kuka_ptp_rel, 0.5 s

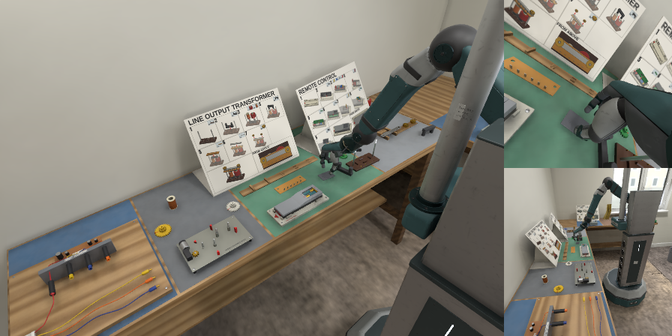R joints -87 48 107 -12 10, 65 581 41, -10 2 -99, 18 98 1, 18, tips 15 24 124, 15 70 125, 6 44 74. Torso joints 646. Base. Camera -697 -16 785, 45 65 -61, 79 -61 -6

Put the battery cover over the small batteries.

PTP_REL {A1 -0.26, A2 2.56, A3 -0.84, A4 -1.74, A5 0.01}
GRIP(18.3)
